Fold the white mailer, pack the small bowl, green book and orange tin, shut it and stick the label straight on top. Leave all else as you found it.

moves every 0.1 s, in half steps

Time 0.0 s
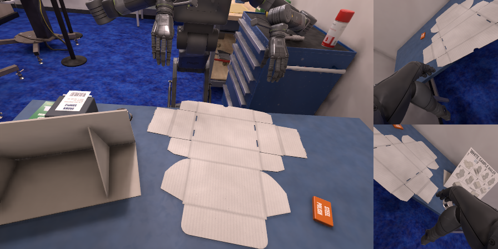C545 R487584430500600500500500400096t515488623i521606624m504606625r487607622l472604602e416561478 L594599439500600500500500600096t515512623i521394624m504394625r487393622l472396602e654567513

R498498501 L498498501
B504501496
B515505487
B529509474
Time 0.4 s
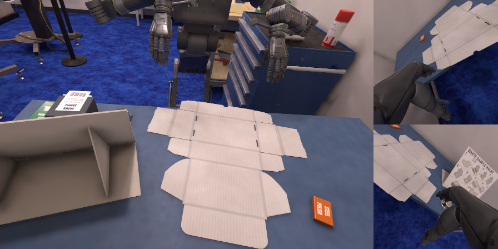C545 R486583429500600500498500400096t515488623i521606624m504606625r487607622l472604602e415561477 L593598436500600500502500600096t515512623i521394624m504394625r487393622l472396602e654567508

B542512463
B550514456
B553515454
B551515455
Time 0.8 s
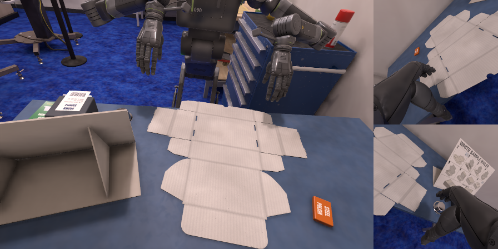C545 R477584410500600501484501401096t515488623i521606624m504606625r487607622l472604602e414561471 L583599401500600501516499599096t515512623i521394624m504394625r487393622l472396602e654567471

B545513460
R497496510 B534510469
B521506481
hold
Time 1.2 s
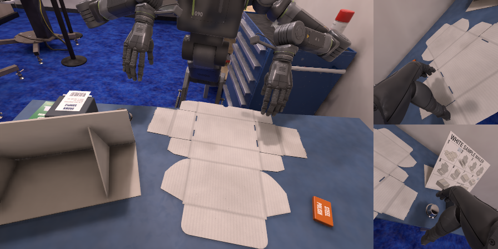C545 R470584401500600501476501403096t515488623i521606624m504606625r487607622l472604602e411561467 L575599384500600501524499597096t515512623i521394624m504394625r487393622l472396602e651567444

hold
hold
hold
hold
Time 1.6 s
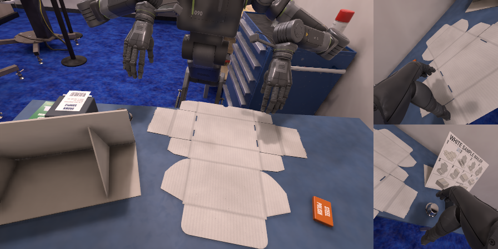C545 R470584403500600500476500403096t515488623i521606624m504606625r487607622l472604602e412561467 L575598386500600500524500597096t515512623i521394624m504394625r487393622l472396602e651567444

hold
hold
hold
hold
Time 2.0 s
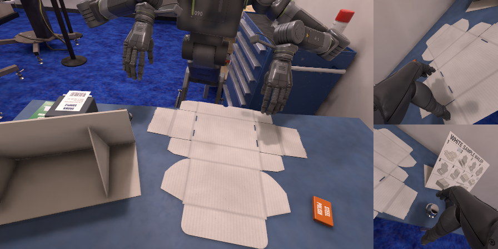C545 R470584403500600500476500403096t515488623i521606624m504606625r487607622l472604602e412561466 L575599385500600500524500597096t515512623i521394624m504394625r487393622l472396602e651567444

hold
R503500501501500497500
R510502503502500493500
R521506505502500487500e499500503
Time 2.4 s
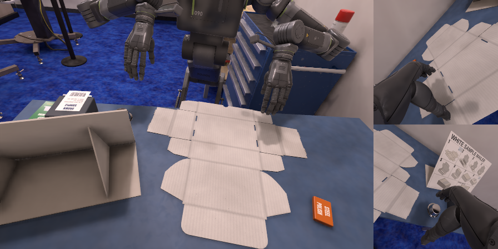C545 R471585403503600501476502403096t515488623i521606624m504606625r487607622l472604602e412561466 L575599385500600500524500597096t515512623i521394624m504394625r487393622l472396602e651567444

R530508508504500480500e495496504
R541508513507500472500e497498503
R551506518510500463500e496500506
R560504521513502457500e494500508
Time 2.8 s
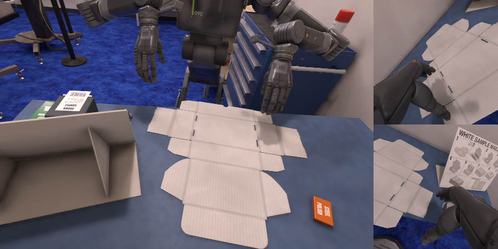C545 R482586406526596507478513403096t515488623i521606624m504606625r487607622l472604602e411561467 L575599385500600500524500597096t515512623i521394624m504394625r487393622l472396602e651567444

R566502526516506450500e496498508
R575496533523508443500e493500511
R579486538529512437500e493502511
R582472539533516431500e493500511
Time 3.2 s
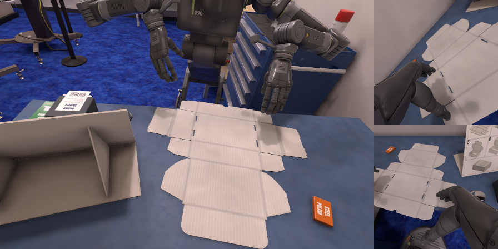C545 R500584413564575519481538410096t515488623i521606624m504606625r487607622l472604602e410561469 L575599385500600500524500597096t515512623i521394624m504394625r487393622l472396602e651567444

R579460538542520426500e491500512
R574446536550524423500e492500513
R565432528559530420500e492500513
R555422519568534417500e491502516
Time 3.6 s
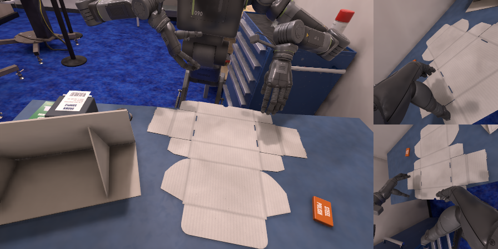C545 R517570420596520521499575434096t515488623i521606624m504606625r487607622l472604602e409561471 L575599385500600500524500597096t515512623i521394624m504394625r487393622l472396602e651567444

R540414505576536414500e491500516
R521410486582538414500e491498516
R501414468589542416500e491500516
R483424451597544415500e493500515
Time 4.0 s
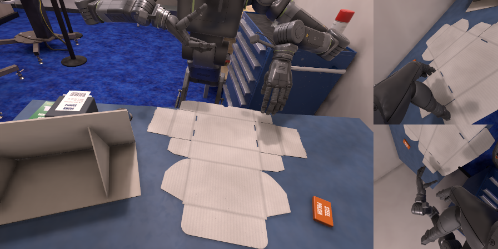C545 R520550414589457483541590483096t515488623i521606624m504606625r487607622l472604602e407560474 L575599385500600500524500597096t515512623i521394624m504394625r487393622l472396602e651567444

R462442435601544414500e491500518
R446464424605544413500e493502515
R440484419609542411500
R458502428605536413500
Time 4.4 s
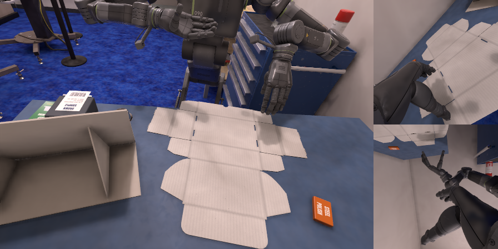C545 R508543396541452422588544518096t515488623i521606624m504606625r487607622l472604602e406560476 L575599385500600500524500597096t515512623i521394624m504394625r487393622l472396602e651567444

R488510443599530414500
R518522460596522418500e530512453
R531536474593520421500e537512447
R535548486591520428500e539508448
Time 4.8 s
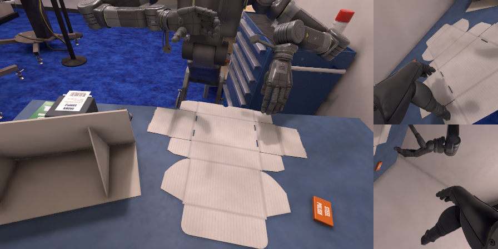C545 R510551387510503401596475508096t515488623i521606624m504606625r487607622l472604602e411562468 L576599385500600500524500597096t515512623i521394624m504394625r487393622l472396602e651567444

R537558498590520435500e540506450
R538564512588522442500e539504453
R538570523582524450500e539502455
R535570534578526458500e538500457
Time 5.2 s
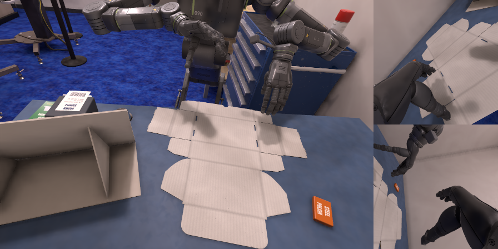C545 R518568390507559420577445467096t515488623i521606624m504606625r487607622l472604602e419563458 L576599385500600500524500597096t515512623i521394624m504394625r487393622l472396602e651567444

R531568540572526464500e537498462
R525564546565528473500e537498466
R520558550559528480500e536496469
R517550554554526485500e534496471
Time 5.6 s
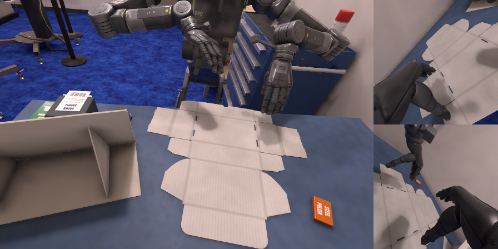C545 R524583401509588453556457429096t515488623i521606624m504606625r487607622l472604602e427563451 L576599385500600500524500597096t515512623i521394624m504394625r487393622l472396602e651567444

R511544551547526490500e531496474
R506536547540524494500e528496477
R502530542533520497500e528496482
R501524538525518500500e522496484
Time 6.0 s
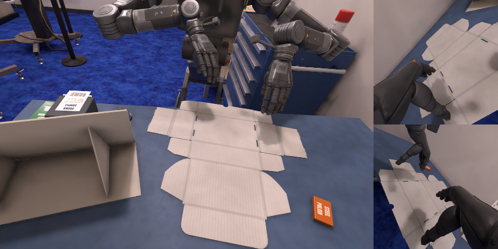C545 R525591411507597478541477412096t515488623i521606624m504606625r487607622l472604602e432563446 L576599385500600500524500597096t515512623i521394624m504394625r487393622l472396602e651567444

R499516532520514502500e519496487
R498512524516510503500e515496488
R497508516511508500500e510498492
R499504509
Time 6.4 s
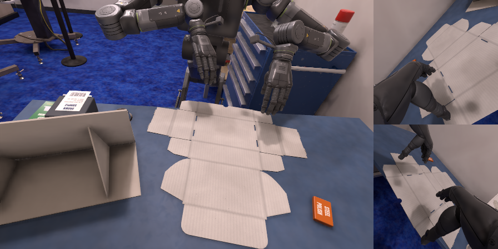C545 R525594416505599487535486407096t515488623i521606624m504606625r487607622l472604602e435562444 L576599385500600500524500597096t515512623i521394624m504394625r487393622l472396602e651567443

hold
R499498503501500502500
hold
R498498501500500500500
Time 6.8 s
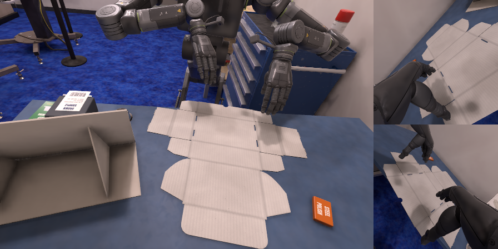C545 R525594416504599488534487407096t515488623i521606624m504606625r487607622l472604602e436562443 L576599385500600500524500597096t515512623i521394624m504394625r487393622l472396602e651567443

hold
Ri499500500m500490500r500497501
Ri497500500m500466493r500476499l501488505
Ri495500500m501446471r501442481l505457504
Ri495500500m502453457r502441455l507438480
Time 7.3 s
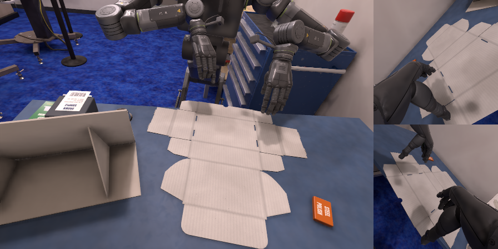C545 R525594416504599488534487407078t515488623i517605624m505558606r488560611l475572608e436562444 L576599385500600500524500597096t515512623i521394624m504394625r487393622l472396602e651567443

Rm501475463r503465451l505452456
Rl503481459
Rm501498493
Rm501500495l500501493
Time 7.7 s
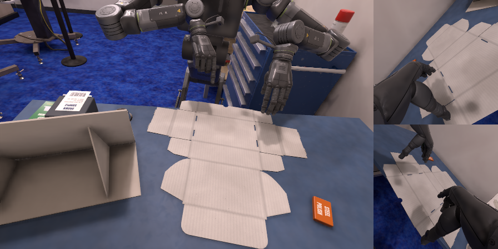C545 R525594416504599488534487407071t515488623i515605624m506543577r490540570l479539563e436562444 L576599385500600500524500597096t515512623i521394624m504394625r487393622l472396602e651567443

Rr500500498l500501497
R511522500t500505502i500489502m500500498r500501496l500500497 L492500494500514500500
R535564496t500511502i500483500 L481506483500540500500
R552594492t500511501i500485496l500500499 L474510475501560497500
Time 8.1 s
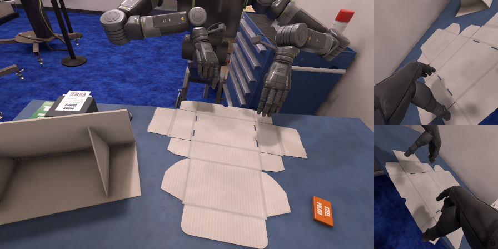C545 R529600416504599488534487407060t515493624i515594625m506543574r490540567l479539560e439566443 L574599384500600501536499593096t515512623i521394624m504394625r487393622l472396602e651567443

R556604491t500511499i500489488e551558501 L472510469501568497500
R542580494t500509495i501489484e539540503 L470508470500568500500
R520538497t500510489i500496493 L469508471500566500500
R503508501t501511484i501497495 L469510473500566500500
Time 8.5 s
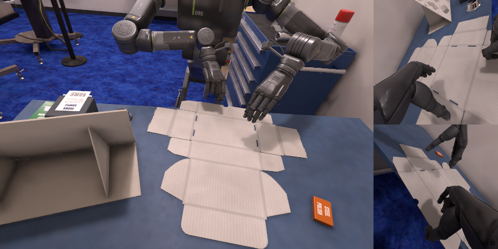C545 R538616414504599488534487407037t516510617i515580611m506543574r490540566l479539559e447575444 L567602376502600501580498560096t515512623i521394624m504394625r487393622l472396602e646568438

Rt499505491i500498497 L472512474499568498500
Rt500504493 L468522469499568498500
Rt499502500i500499500m500500499 L460540459499566498500
Rt500508498i501494498m500500497r500500497l500500498 L462562463499552498500
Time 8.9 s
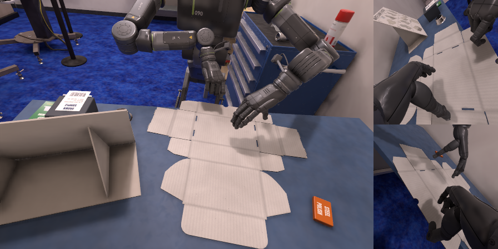C545 R537616414504599488534487407029t515516609i516577608m506543574r490540566l479539559e447575444 L560609369503600501599497516096t515512623i521394624m504394625r487393622l472396602e634573428

Rt500501498i500501500m499500500r500499500l501500500 L479582482500528500500
Ri500502500m500500501r500500501l500500501 L495576498
L501548504
L501524504
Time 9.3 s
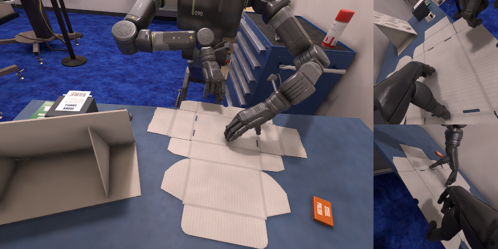C545 R538616414504599488534487407029t516517607i516577607m506543574r490540566l478539560e447575444 L559623367503600501600497509096t515512623i521394624m504394625r487393622l472396602e628578427

L499520503
L498520501
L499526503
L501528502m499498501
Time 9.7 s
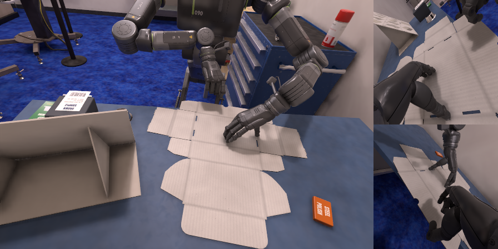C545 R538616414504599488534487407029t516517607i516577607m506543574r490540566l478539560e447575444 L558624367500600499600500509096t515512623i521394624m505396624r487393622l472396602e628580428

L501528504
Lm498497502
hold
Lm498496502
hold
Lm497495502
R496498495
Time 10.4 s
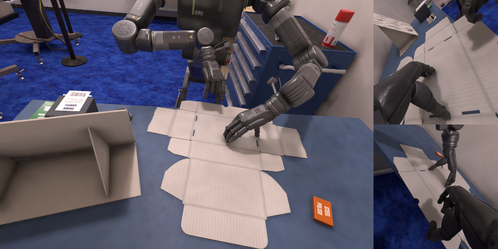C545 R538616415504599488534487407029t516517607i516577607m506543574r490540566l478539560e447575444 L558624367498600498600502509096t515512623i521394624m505395624r487393622l472396602e629580428

L501526502
Lm497494502
hold
hold
R496534489 L502532506m497493501
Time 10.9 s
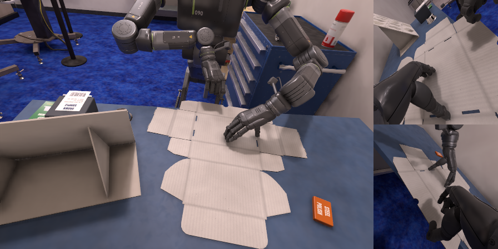C545 R537616414504599488534487407029t516517607i516577607m506543574r490540566l478539560e447575444 L559624367498600498600502509096t515512623i521394624m505395626r487393622l472396602e629580428

R496566482 L505536507
R497566484 L505536507
R497546486 Lm497494501
R494524483e500502500 Lt501501500
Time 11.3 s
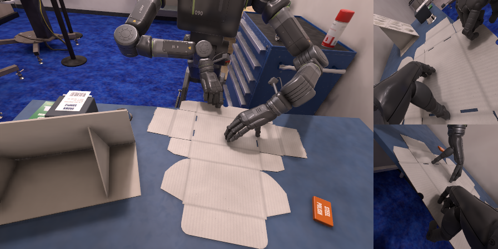C545 R537628412504599488535487407029t516517607i516577607m506543574r490540566l478539560e447581447 L559624368497600498600503509096t514511623i521394624m504393626r487393622l472396602e629580429

R493508479 Lm497495500
R495498480
R497496486 Lt502502499
R498492488 Lm498496501
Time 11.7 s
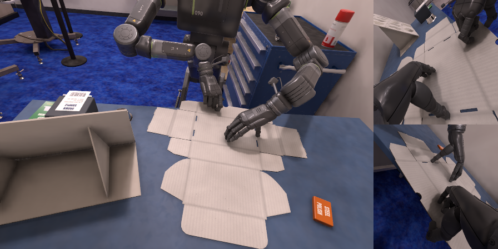C545 R537629409504599488535487407029t516516607i516577607m506543574r490540566l478539560e447579446 L559624368498600498600503509096t514511623i521394624m503392625r487393622l472396602e630580429

R495488487
R496482489 Lt502502500
R496476489t499502499 Lm498497501
R495466487
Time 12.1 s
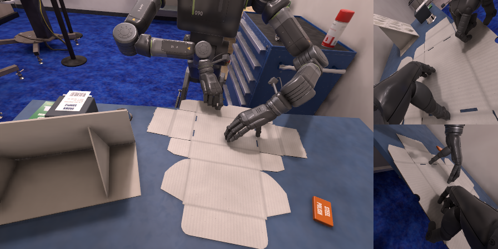C545 R537626408504599488534487407030t517515608i516577607m506543574r490540566l478539560e446578446 L559624368497600498600503509096t515512623i521394624m503392625r487393622l472396602e629580429

R496458482 Lt503502499m499497501
R495456474t498503498
R495456468e499466484 Lm499498501
R493458462t498504498
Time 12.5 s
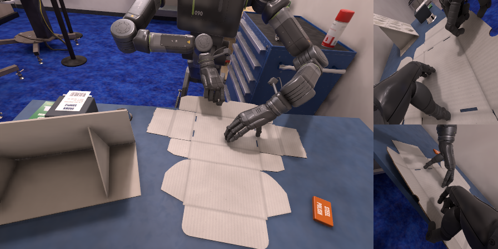C545 R536618405504599488534487407030t517515608i516577607m506543574r490540566l478539560e446573443 L559624367498600498600503509096t516512622i521394624m503392625r487393622l472396602e629580429

R492464458 Lt502501500
R491474455t498504497 Lt502500500m500499502
R491480450 Lt503499500
R490488448t498503498 Lt503498500m501500502
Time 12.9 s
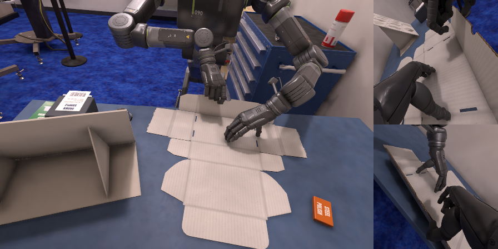C545 R535611397504599488535487407028t516518606i516577607m506543574r490540566l478539560e446568441 L559624367498600497600503510096t516512622i521394624m503392625r487393622l472396602e629580429

R490494446 Lt504498500
R489502449 Lt504497501m501501502
R489508449e502490495 Lt504496501
R488514447t499499500 Lt503495502
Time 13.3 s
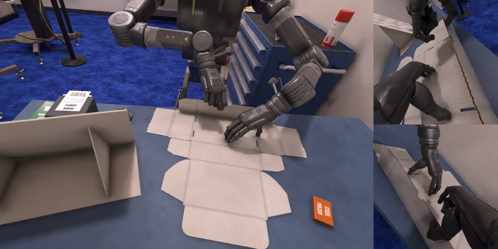C545 R533611389504599488534487407026t516519606i516577607m506543574r490540566l478539560e446566440 L559624367498600498600502510096t517512622i521394624m504391625r487393622l472396602e629580429

R489520449 Lt501495501m500502502
R491530455 Lm500503503
R491536461t499499500
R493536473t500498500 Lt500496501m500504503
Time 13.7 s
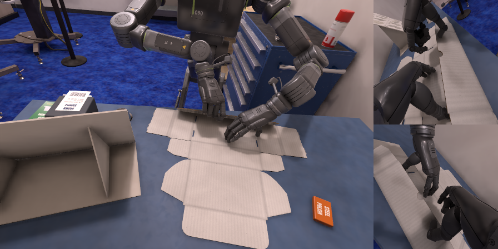C545 R532616378504599488534487407027t515518606i516577607m506543574r490540566l478539560e448567439 L560624367498600498600502510096t517511623i521394624m504391625r487393622l472396602e629580429

R494532483
Lm500505503
R494522496t500498500
R498502511 Lt501496501m502505502
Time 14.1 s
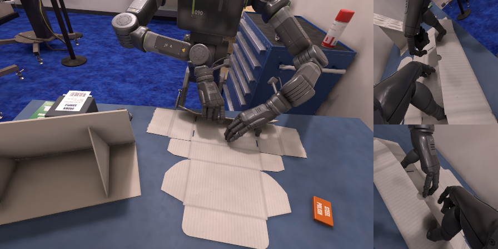C545 R532617377504599488535487407027t516518606i516577607m506543574r490540566l478539560e449568439 L559624368498600497599503510096t516511623i521394624m503392625r487393622l472396602e629580429

R500482532t500497501e486496503
R506472555e482492504 Lt500496501m501505502
R510472573e485496505 Lm501505503
R511478581e489504506 Lt498495501m500506503
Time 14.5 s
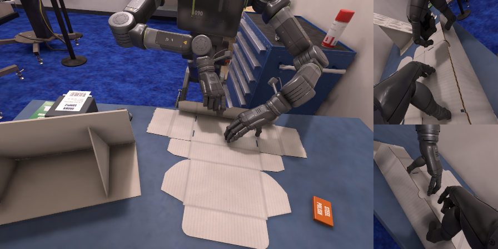C545 R533613388504599487534487407030t516515607i516577607m506543574r490540566l478539560e446567440 L559624367498600498599502510096t517511622i521394624m504392625r487393622l472396602e629580429

R512484578e495508504
R507492551t500501500 Lt498495501
Lt498496501
R498500501 Lm501507503
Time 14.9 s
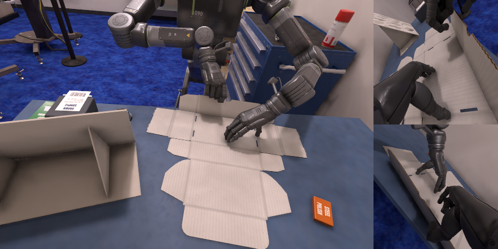C545 R535610399504599487534486407029t516516607i516577607m506543574r490540566l478539560e445568441 L559624367498600498599502510096t516511623i521394624m504392625r487393622l472396602e629580429

Lt498496501
Lt497495501m501507503
Lm501507503
hold
Lt497496500m501508503
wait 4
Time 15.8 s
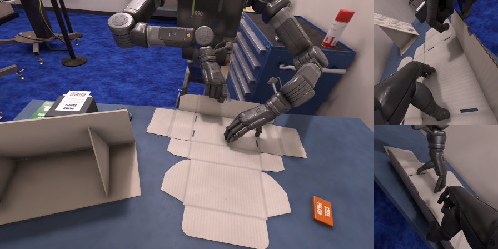C545 R535610399504599488534487407029t516516607i516577607m506543574r490540566l478539560e446568441 L559624367498600498599503510096t515510622i521394624m504393625r487393622l472396602e629580429

Lt499497501m502509504
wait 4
Lm501509503
Lm501509502
Lt499497500
hold
Lt500497501
hold
hold
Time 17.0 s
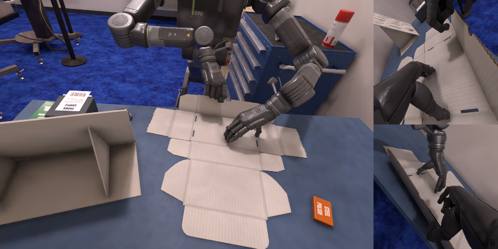C545 R535610399504599488534487407029t516516607i516577607m506543574r490540566l478539560e446568441 L559624367498600498599503510096t515510623i521394624m504394625r487393622l472396602e629580429

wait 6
Lt500497501m501508504
hold
R485494512t500495505i499505506
R454480544501498497500t500491512i499511515 Lt501498500
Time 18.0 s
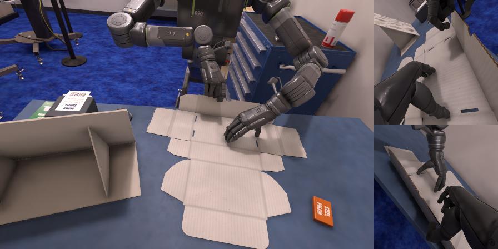C545 R533609401505599488535487407034t516513610i515581612m506543574r490540566l478539560e445568441 L559624367497600498599503510096t515509623i521394624m504393626r487393622l472396602e629580429

R423472569504494492500t499489515i499509516
R400480573512482481500t500492511e367480587
R391492570517472471500t502496505i500502503e347468621
R387496565520470466500t500500502e355454644 Lm500509502
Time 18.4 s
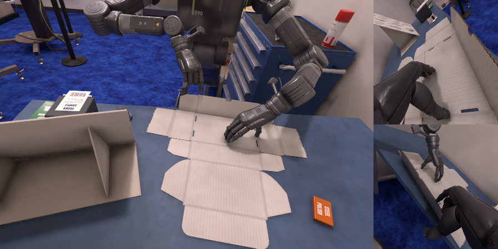C545 R516606415517598495543488411048t516503624i515589625m506543574r490540566l478539560e420564458 L559624367497600497599503510096t515510623i521394624m504393626r487393622l472396602e629580429

R399514556518472466500t499500500 Lm500509502
R431548526512480475500t499499500
R464570494507490485500
R489550468504496492500
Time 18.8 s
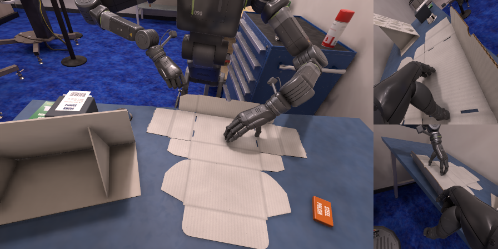C545 R501615422535593508554487417049t515503624i515590625m506543574r490540566l478539560e405561478 L559624367497600497599503510096t514511622i521394624m503394625r487393622l472396602e629580429

R496518453
R492502448
R488500447
R494500445 Lt502498500
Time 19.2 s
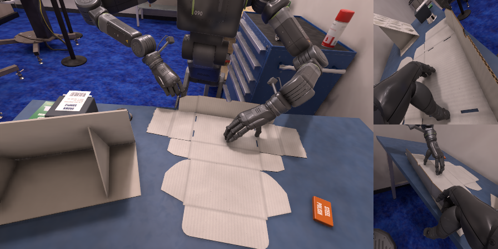C545 R500616412536593508554486417049t515503624i515590625m506543574r490540566l478539560e407560474 L559624367498600497599503510096t515511622i521394624m504394625r487393622l472396602e629580429

R504500444i500501500e520490461 Lm501508503
R516502443
R525500449i500502500
R534500457
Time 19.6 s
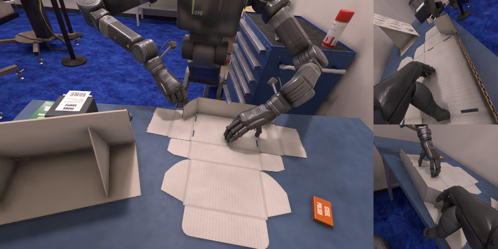C545 R503616402536593508554486417049t515503624i515590626m506543574r490540566l478539560e412559465 L559624367497600497599503510096t515511622i521394624m504394625r487393622l472396602e629580429

R539500465i500502500
R540500475
R541500484500496500500i500503500
R541500490500486500500
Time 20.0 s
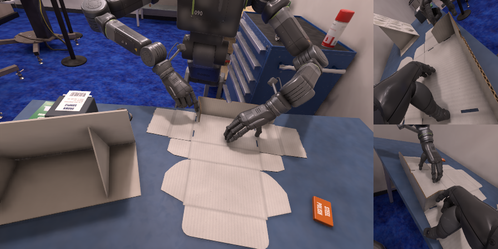C545 R511616397536593509555487418049t515503624i515590626m506543574r490540566l478539560e418561458 L559624367497600497600503510096t515511622i521394624m504394625r487393622l472396602e629580429

R537502496500474500500
R532502500500464500500 Lm501508504
R529500505500456500500 Lt502498501
R527500510502454499500i501501499
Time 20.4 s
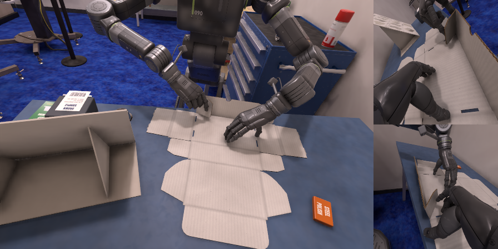C545 R519616398531593518576487437050t515503624i515592626m506543574r490540566l478539560e425561452 L559624367497600497599503510096t515511622i521394624m504394626r487393622l472396602e629580429

R522500514502460499500
R512498509499478498500 Lm501508503
R497492499500500500500
R484474484500524500500e478468503
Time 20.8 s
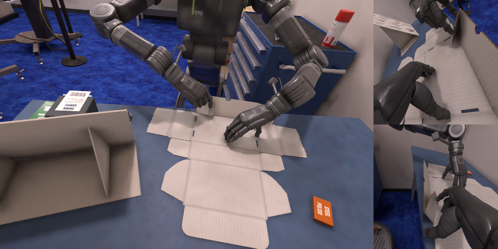C545 R521616399529593523583487446050t515503624i515592625m506543574r490540566l478539560e428564450 L559624367497600497599503510096t516510623i521394624m505394626r487393622l472396602e629580429

R475454477500540500500i500499501 Lm500508502
R469440483500546500500
R474444492500538500500i500499500
R488470496500520500500
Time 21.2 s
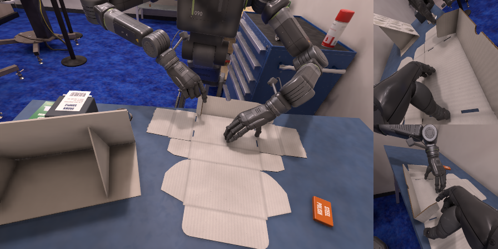C545 R516605396534593513565487425050t515503624i515591625m506543574r490540566l478539560e421552452 L559624367497600498600503510096t515511622i521394624m504394625r487393622l472396602e629580429

R497492497
hold
hold
hold
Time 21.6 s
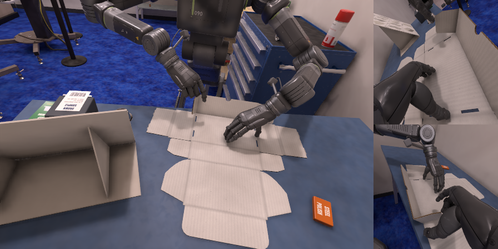C545 R515604396534593512563487423049t515503624i515591625m506543574r490540566l478539560e420551453 L559624367497600498600503510096t515511622i521394624m504394625r487393622l472396602e629580429

Lm500507503
R499502498
hold
hold
Lm501507503
hold
hold
hold
hold
hold
hold
hold
hold
Lt502498500
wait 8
Lm500507503
hold
hold
hold
hold
hold
Lm500508503
hold
